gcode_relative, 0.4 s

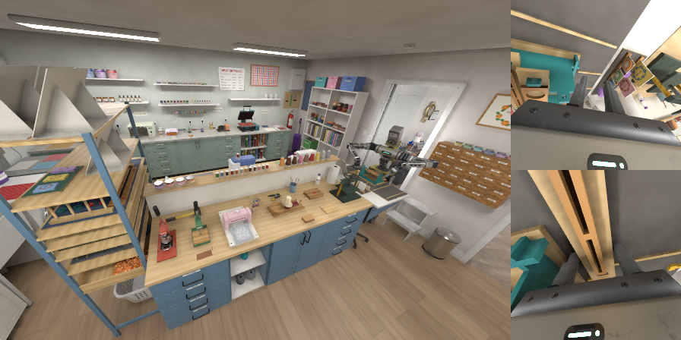R 359 -176 26, -31 5 -95, -17 -99 0, 65. L 466 208 193, 35 -35 -87, 93 5 36, 30. Base. Camera 2803 784 1199, -50 -71 -49, -84 55 5

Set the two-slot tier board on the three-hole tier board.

T1 G91 G1 X-0.1 Y-0.1 Z9.0 A0.0 B0.0 C0.0 S46.4
